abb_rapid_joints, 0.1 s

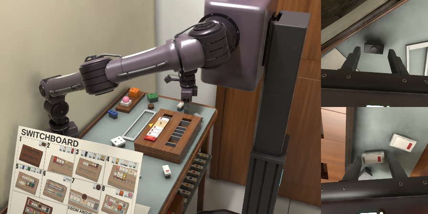R joints 66 57 -114 117 -54 -31 125, 286 -220 57, 0 0 -100, 30 -95 0, 54. L joints 75 29 -107 51 -63 4 80, 580 275 75, 0 0 -100, -57 -82 0, 57. Torso joints 847. Base. Camera -171 1081 935, 35 -77 -53, -91 -40 -1
T_ROB_R: MoveAbsJ [65.5,57.4,-113.8,117.4,-53.7,-31.1,125.1], vmax, fine, tool0;
T_ROB_R: g_MoveTo 53.7;
T_ROB_L: MoveAbsJ [74.6,28.8,-106.5,51.1,-62.5,3.8,80.5], vmax, fine, tool0;
T_ROB_L: g_MoveTo 56.8;
Set_torso [846.5];
Set_base [0.0,0.0,0.0];

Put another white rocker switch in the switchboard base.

T_ROB_R: MoveAbsJ [65.0,57.0,-114.0,116.7,-52.9,-31.2,124.6], vmax, fine, tool0;
